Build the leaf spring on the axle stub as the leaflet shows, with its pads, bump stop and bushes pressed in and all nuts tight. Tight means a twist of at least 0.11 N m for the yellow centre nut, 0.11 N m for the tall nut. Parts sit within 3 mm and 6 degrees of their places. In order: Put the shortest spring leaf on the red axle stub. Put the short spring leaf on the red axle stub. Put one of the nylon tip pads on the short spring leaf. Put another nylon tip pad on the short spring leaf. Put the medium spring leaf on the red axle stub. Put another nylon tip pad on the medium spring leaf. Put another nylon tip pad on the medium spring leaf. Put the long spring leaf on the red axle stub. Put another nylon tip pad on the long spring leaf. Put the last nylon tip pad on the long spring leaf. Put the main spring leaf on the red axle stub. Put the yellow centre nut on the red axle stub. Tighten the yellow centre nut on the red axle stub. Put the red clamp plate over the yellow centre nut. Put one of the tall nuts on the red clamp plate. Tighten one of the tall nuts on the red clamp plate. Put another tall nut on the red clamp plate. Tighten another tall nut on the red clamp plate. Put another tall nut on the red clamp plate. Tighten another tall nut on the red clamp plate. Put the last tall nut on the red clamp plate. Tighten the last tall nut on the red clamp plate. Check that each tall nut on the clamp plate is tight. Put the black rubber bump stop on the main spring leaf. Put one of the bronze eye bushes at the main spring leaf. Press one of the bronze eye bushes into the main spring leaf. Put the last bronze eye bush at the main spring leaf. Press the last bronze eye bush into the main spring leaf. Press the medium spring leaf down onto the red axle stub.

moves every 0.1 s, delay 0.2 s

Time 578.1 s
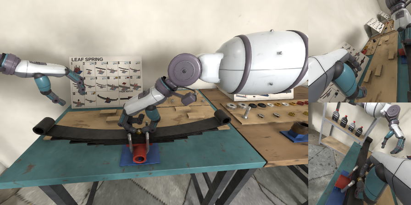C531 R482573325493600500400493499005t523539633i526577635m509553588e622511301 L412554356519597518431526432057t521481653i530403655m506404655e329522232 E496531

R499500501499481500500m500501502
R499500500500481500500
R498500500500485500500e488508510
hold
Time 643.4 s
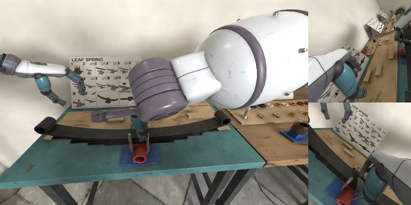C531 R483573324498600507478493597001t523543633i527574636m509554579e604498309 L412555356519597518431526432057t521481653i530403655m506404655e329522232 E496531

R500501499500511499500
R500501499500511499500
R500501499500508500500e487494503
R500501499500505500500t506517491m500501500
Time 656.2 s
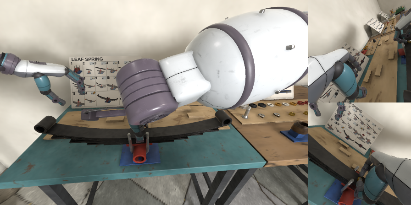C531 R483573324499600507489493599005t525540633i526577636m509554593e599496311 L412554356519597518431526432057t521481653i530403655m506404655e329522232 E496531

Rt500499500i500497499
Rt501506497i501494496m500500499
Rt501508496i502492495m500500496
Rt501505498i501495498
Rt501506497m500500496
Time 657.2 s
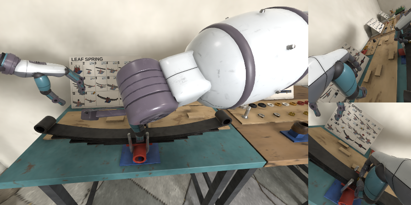C531 R483573324499600507489493599002t524541634i527573635m509554586e599496311 L412554356519597518431526432057t521481653i530403655m506404655e329522232 E496531

hold
R500501500500501500500t501510495i501491496m500501499
R499501500499505500500
R499501500499509500500t501511494i501490495m500501499
R500500500500510500500e485493504
R500500500500511499500t502512494i502489495m500500499
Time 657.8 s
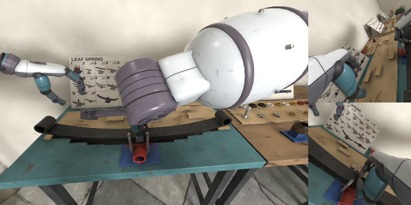C531 R483573324499600507492493599002t524541634i527573635m509555584e598496311 L412554356519597518431526432057t521481653i530403655m506404655e329522232 E496531

R500500499500511499500
R500500499500511500500t503514493i502487494m500500498
R500500499500507500500
Rt504515493i503486493
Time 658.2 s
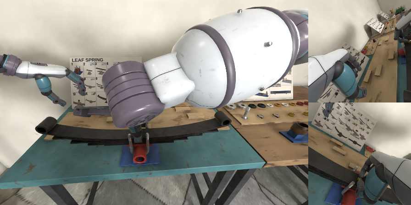C531 R483574324500600507509493599002t522542633i527573636m509555583e591495314 L412555356519597518431526432057t521481653i530403655m506404655e329522232 E496531

hold
Rt505516492i503485492m500500499
hold
hold
Rt504517491i502484491m500500499
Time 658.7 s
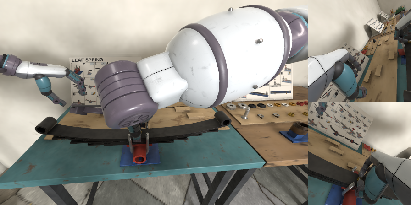C531 R483574324501600507513493599001t523542633i527573636m509555581e590495314 L412555356519597518431526432057t521481653i530403655m506404655e329522232 E496531

hold
Rt505518490i504483490m500501498
hold
hold
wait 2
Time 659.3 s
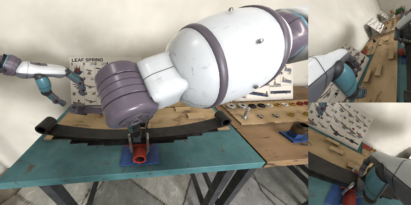C531 R484574324501600507514493599001t524542633i533572636m509556579e590495314 L412555356519597518431526432057t521481653i530403655m506404655e328522232 E496531

hold
Rt505518490i495484490
hold
hold
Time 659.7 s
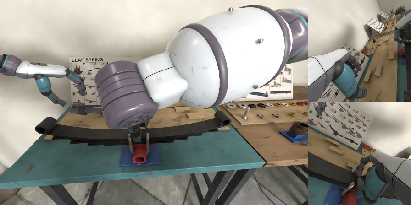C531 R484574324501600507514493599001t524543633i536572635m509556579e590495314 L412555356519597518431526432057t521481653i530403655m506404655e329522232 E496531

hold
Ri502483491
hold
hold
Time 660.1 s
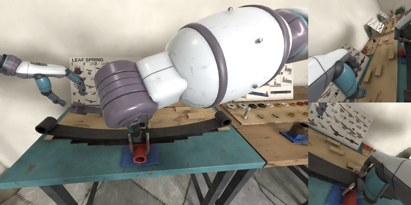C531 R483574324501600507513493599002t523542633i528573636m509556579e590494314 L412555356519597518431526432057t521481653i530403655m506404655e329522232 E496531

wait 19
Rt507519490i503483490
hold
hold
hold
hold
R500501500500505500500
R499501499500510500500e485495503
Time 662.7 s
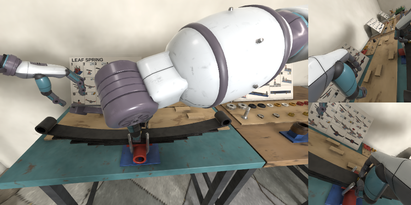C531 R483574324501600507513493599002t524542633i527573636m509556579e590494314 L412555356519597518431526432057t521481653i530403655m506404655e329522232 E496531

R499501499500512500500
R499501499500512500500
R500501499500508499500
hold
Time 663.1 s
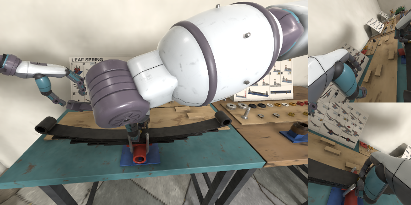C531 R483573324501600507525493596002t523542633i527574637m509556579e586493315 L412555356519597518431526432057t521481653i530403655m506404655e329522232 E496531

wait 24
Rt509519490
hold
hold
Rt504510495i501491495
Rt499500500i500499500
Rt500499500i500501500
R500501500
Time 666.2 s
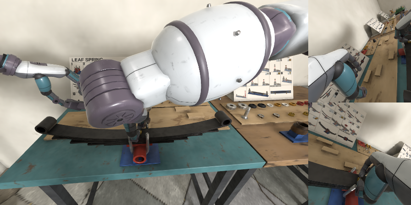C531 R483573324502600507529493595002t523542633i527574637m509556579e583493315 L412555356519597518431526432057t521481653i530403655m506404655e329522232 E496531

Rt500498500i500501500
Rt500498500i500502500
Rt500497500i500504500
Rt500498500m500499502
Ri499501499m500499507
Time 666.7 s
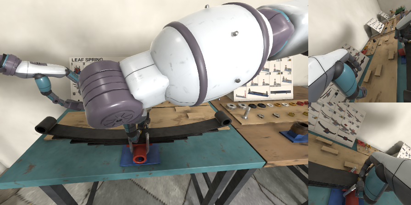C531 R483574324502600506530493595004t523541633i527576637m509556579e583493316 L412555356519597518431526432057t521481653i530403655m506404655e329522232 E496531

hold
Rt501500500m500500507
Ri500499499m500500507
Rm500499506
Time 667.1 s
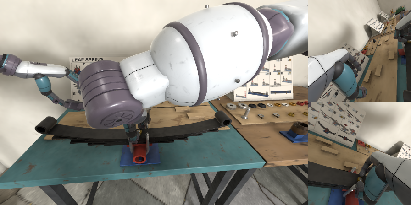C531 R483574324502600506530493595007t523539633i526578636m509555585e583493316 L412555356519597518431526432057t521481653i530403655m506404655e329522232 E496531

hold
hold
Rm499500501
hold
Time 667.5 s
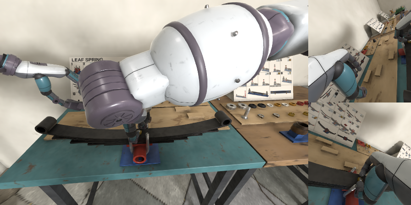C531 R483574324502600506530493595006t524539633i526577635m508554592e583493316 L412555356519597518431526432057t521481653i530403655m506404655e329522232 E496531

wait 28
R500499500500499500500
R500497500500498500500
R500494500500496500500
R500492500500494500500
R500489500500492501500
R500486501500490501500
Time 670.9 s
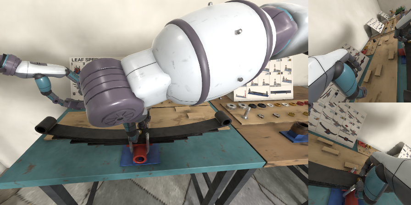C531 R483572324502600507527493596006t524539633i526577635m508554593e584492315 L412555356519596518431526432057t521481653i530403655m506404655e329522232 E496531

R501483502499490500500e519494490
R502482504498491500500
R501483504497491500500
R500484505497492501500e517508497
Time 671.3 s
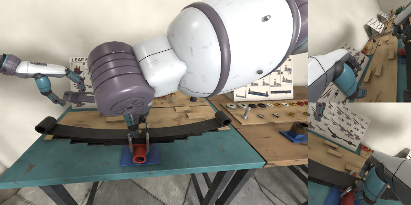C531 R483566324501600506514494599006t524539633i526577635m508554593e590491312 L412555356519596518431526432057t521481653i530403655m506404655e329522232 E496531

R500486504498493501500e514514501
R501490503498494501500e511514501
R500495501
R500498500
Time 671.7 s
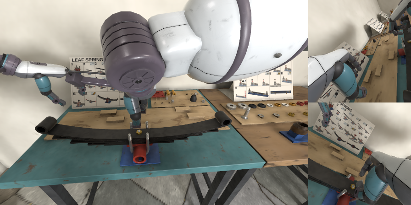C531 R483560326500600503503497600006t524539633i526577635m508554593e597493310 L412555356519596519431526432057t521481653i530403655m506404655e329522232 E496531

hold
hold
hold
Rt500497505i499504506m500500505
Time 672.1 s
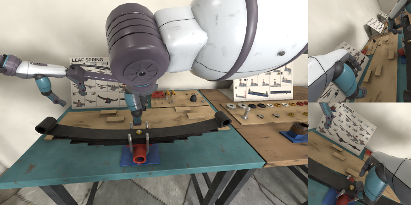C531 R483559326499600502500498600006t524539633i526577635m508554593e599495310 L412555356519596518431526432057t521481653i530403655m506404655e329522232 E496531

Rt500483516i498521517m499503523
Rt500468520i501540519m498528550
Rt500455513i500540511m498567554
Ri502529501m499563536
Rt498480498i504513498m500543510
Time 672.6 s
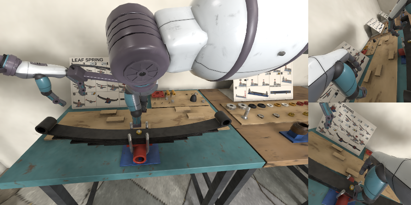C531 R483559326499600502500498600036t524523649i525600653m507558619e599495310 L412555356519597518431526432057t521481653i530403655m506404655e329522232 E496531

Rt497492498i504505499m500521500
Rt498496499i503501500
hold
R500500501t500506501i500499500m500498500
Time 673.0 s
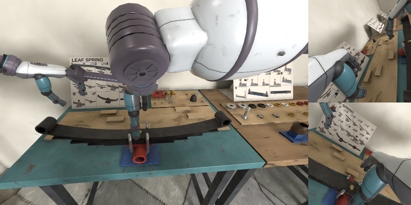C531 R483559326499600502500498600117t523488652i529627654m506624654e599495310 L412555356519597518431526432057t521481653i530403655m506404655e329522232 E496531

R501500505t500509501i500494501m500493500
R503501511t500508501i500491501m500490500
R504501518500499500500t500506500i500494500m500495500
R504502524t500505500i500496500m500495500
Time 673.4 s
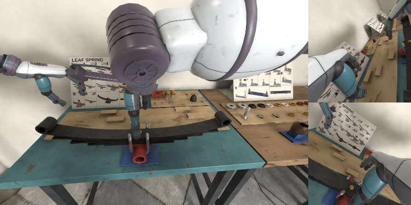C531 R484559327500600502500498600114t522492653i530626654m506627654e599495310 L412555356519596518431526432057t521481653i530403655m506404655e329522232 E496531

R505502530t500501500i500499500m500499500
R506503535500499500500t500506501i500497501m500497500
R508504540t499501500i500499500m500499500e509510499
R510506544500499500500t499502500i500501500
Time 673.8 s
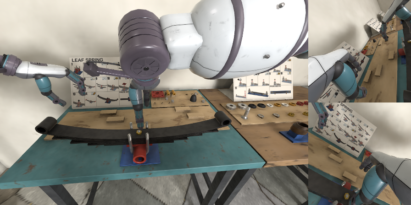C531 R485559337500600501499499600100t522498653i530619655m506620654e602499311 L412555356519597518431526432057t521481653i530403655m506404655e329522232 E496531

R510505548500499500500t500505500i500498500m500498500e507511500
R510505550t500511501i500493501m500496500
R509504550501499501500t500498500i500498500m500498500e503510502
R509504550501498501500
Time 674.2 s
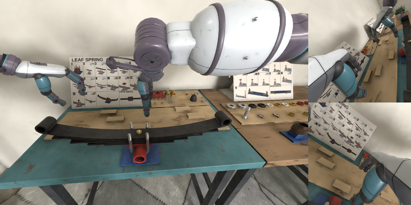C531 R489561355500600500497500600096t521501653i530618655m506618654e605503311 L412554356519596519431526432057t521481653i530403655m506404655e329522232 E496531

R510504550m500501500
R511505549500499500500i500501499e498510504
R510504549
R509504549501499500500e492507506
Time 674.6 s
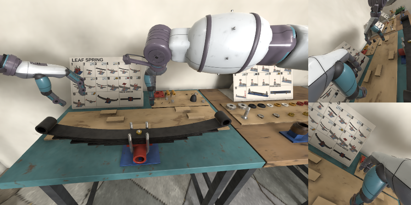C531 R493563376500600500495500600095t521500654i530616655m506616654e605509312 L412555356519597518431526432057t521481653i530403655m506404655e329522232 E496531

R506505549
R504506549501499501500e486508509
R503511548
R505515547
